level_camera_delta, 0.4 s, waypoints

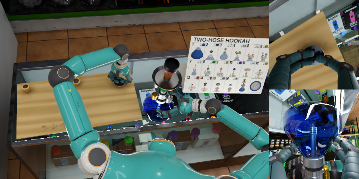R 212 1106 635, -86 42 29, -30 2 -95, 94, tips 0 -56 145, 12 61 147, -12 49 146. L 8 1156 778, 1 100 1, 94 0 -34, 3, tips 0 11 128, 12 -8 130, -12 -10 130. Base. Camera 1190, 6 84 54, 100 -7 0

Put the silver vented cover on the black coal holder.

R498505499499500499485t500508501i500496501m500495500 L500459500500500500497t500497499i500503498m500503499 B500500500
